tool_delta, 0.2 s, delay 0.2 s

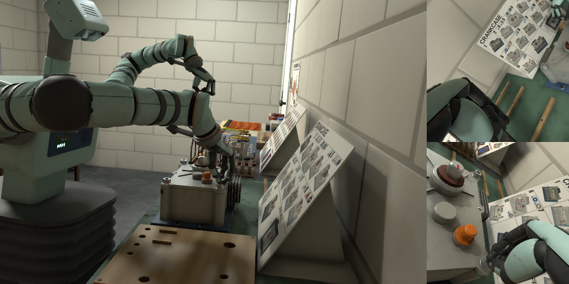R 29 256 883, 1 100 0, 75 -1 66, 0, tips 11 40 100, 18 43 102, 2 48 102. L -26 97 1286, 0 100 0, -89 0 46, 0, tips 18 -37 67, 14 -40 105, 5 -37 62. Camera 1241, 1 18 98, 100 -6 0

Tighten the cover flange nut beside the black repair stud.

R500502505501500500527t502481504i498520504m501512504 L498499501500500500500t500500500i500499500m500500500
